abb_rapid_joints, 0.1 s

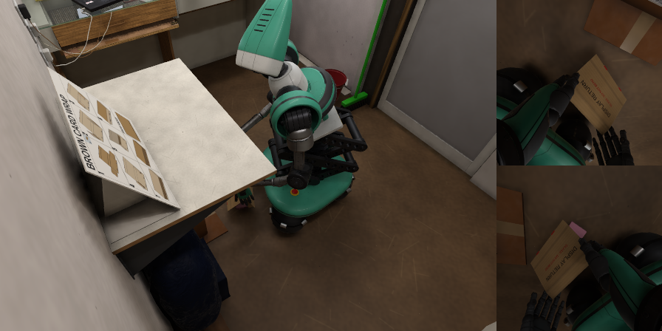R joints 19 13 -25 81 35 -66 104, 360 -39 229, -9 88 -48, -15 -48 -86, 30, tips 56 104 74, 27 143 97, 4 153 102, -18 145 98, -40 123 85. L joints 19 13 -25 80 35 -66 104, 364 40 226, -9 -87 -48, 15 -49 86, 31, tips 55 -104 74, 26 -144 96, 5 -156 99, -18 -144 98, -40 -123 85. Torso joints 5. Base. Camera 445 1115 1694, -7 -64 -77, -99 12 -1
T_ROB_R: MoveAbsJ [18.6,13.0,-25.3,81.2,35.4,-65.8,104.4], vmax, fine, tool0;
T_ROB_R: g_MoveTo 29.5;
T_ROB_R: Set_thumb [56.0,103.7,74.4];
T_ROB_R: Set_index [26.7,143.3,96.8];
T_ROB_R: Set_middle [4.2,153.2,101.8];
T_ROB_R: Set_ring [-17.7,144.6,97.7];
T_ROB_R: Set_little [-40.3,123.3,84.6];
T_ROB_L: MoveAbsJ [19.4,12.6,-25.4,79.9,35.2,-65.6,104.5], vmax, fine, tool0;
T_ROB_L: g_MoveTo 31.1;
T_ROB_L: Set_thumb [55.5,-103.6,74.2];
T_ROB_L: Set_index [26.3,-143.6,96.3];
T_ROB_L: Set_middle [4.6,-155.9,99.1];
T_ROB_L: Set_ring [-18.0,-144.5,98.0];
T_ROB_L: Set_little [-39.9,-122.6,85.2];
Set_torso [4.6];
Set_base [0.0,0.0,0.0];

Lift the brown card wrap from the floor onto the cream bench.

T_ROB_R: MoveAbsJ [12.7,15.8,-24.1,94.8,34.0,-68.0,107.8], vmax, fine, tool0;
T_ROB_R: g_MoveTo 14.8;
T_ROB_R: Set_thumb [56.0,103.8,74.3];
T_ROB_R: Set_index [26.7,143.2,97.0];
T_ROB_R: Set_middle [4.4,145.0,110.7];
T_ROB_R: Set_ring [-17.6,144.5,97.8];
T_ROB_R: Set_little [-40.3,123.0,84.0];
T_ROB_L: MoveAbsJ [13.7,15.5,-24.6,93.5,33.2,-68.0,108.0], vmax, fine, tool0;
T_ROB_L: g_MoveTo 16.0;
T_ROB_L: Set_thumb [56.2,-103.5,74.3];
T_ROB_L: Set_index [26.2,-143.5,96.4];
T_ROB_L: Set_middle [2.0,-145.8,109.2];
T_ROB_L: Set_ring [-16.3,-145.3,97.2];
T_ROB_L: Set_little [-39.9,-122.7,85.1];
Set_base [0.1,-0.1,0.0];
